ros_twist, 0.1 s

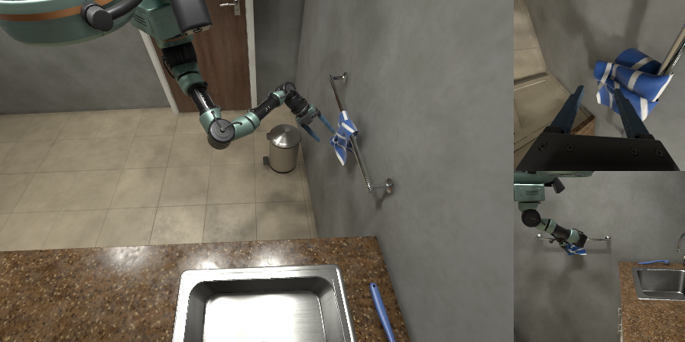R 500 294 1010, 68 28 -68, 50 49 71, 58. Camera 775 -371 1726, -41 40 -82, 73 68 -3

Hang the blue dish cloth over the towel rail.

twist: {linear: {x: -0.135, y: -0.087, z: 0.078}, angular: {x: 0.02, y: -0.01, z: 0.02}}
gripper: {position: 0.075}
